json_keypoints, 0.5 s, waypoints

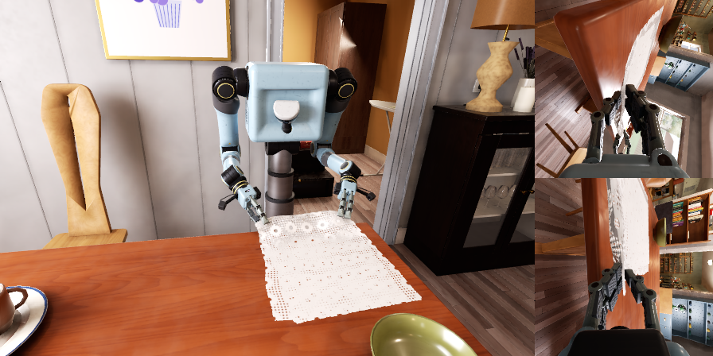R 407 -140 38, 81 40 -42, 46 0 89, 3. L 404 134 36, 81 -43 -41, 45 0 89, 5. Camera 1190 -276 527, -91 16 -38, 17 99 2
{"right": {"points": [309.1, -188.9, 87.7, 401.4, -140.4, 27.3, 411.9, -140.3, 47.7]}, "left": {"points": [307.3, 185.5, 84.7, 409.7, 134.1, 46.8, 398.3, 134.2, 24.3]}}

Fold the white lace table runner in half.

{"right": {"points": [275.6, -188.4, 62.8, 370.6, -140.1, 6.6, 379.9, -140.1, 26.7]}, "left": {"points": [273.9, 186.4, 60.3, 377.7, 134.9, 26.6, 367.6, 134.9, 4.3]}}
